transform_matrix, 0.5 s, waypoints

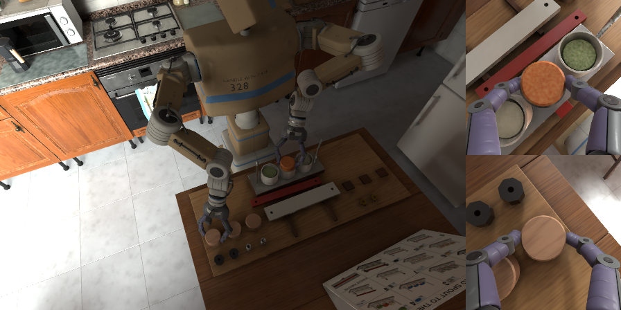R 545 -349 38, 41 -34 -85, -64 -77 0, 54, tips 0 -36 146, 0 35 147. L 405 10 108, 45 -37 -81, -64 -77 -1, 50, tips 0 33 146, 0 -33 146. Base. Camera 868 -324 963, -55 14 -82, 35 94 -7
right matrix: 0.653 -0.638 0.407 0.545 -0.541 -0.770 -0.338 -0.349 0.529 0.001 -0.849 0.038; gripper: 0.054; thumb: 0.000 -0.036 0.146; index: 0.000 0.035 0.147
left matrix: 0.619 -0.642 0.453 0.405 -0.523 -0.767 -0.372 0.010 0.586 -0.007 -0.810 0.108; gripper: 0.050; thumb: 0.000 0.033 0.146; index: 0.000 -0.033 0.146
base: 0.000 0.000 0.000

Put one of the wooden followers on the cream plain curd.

right matrix: 0.653 -0.638 0.407 0.546 -0.542 -0.770 -0.338 -0.349 0.529 0.000 -0.849 0.038; gripper: 0.037; thumb: 0.000 -0.019 0.143; index: 0.000 0.014 0.141
left gripper: 0.057; thumb: 0.000 0.038 0.146; index: 0.000 -0.038 0.146
